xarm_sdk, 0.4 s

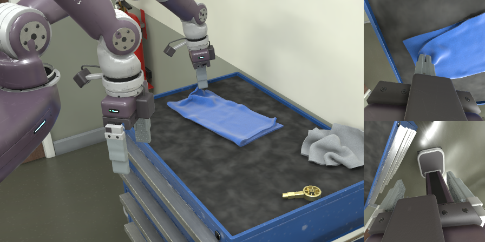R 344 64 225, 0 0 -100, 0 -100 0, 94. L 294 699 58, 6 5 -100, 42 -91 -2, 2. Camera 685 -619 708, -29 82 -49, 95 30 -6
right.set_servo_cartesian([344.4, 64.5, 225.1, 179.9, 0.1, 0.0])
right.set_gripper_position(850)
left.set_servo_cartesian([294.3, 699.3, 57.6, -179.1, -4.5, 24.9])
left.set_gripper_position(14)

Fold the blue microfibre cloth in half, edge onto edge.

right.set_servo_cartesian([344.4, 64.3, 225.0, 179.8, 0.1, 0.0])
left.set_servo_cartesian([306.7, 709.3, 94.1, -178.1, -5.5, 24.9])
left.set_gripper_position(0)
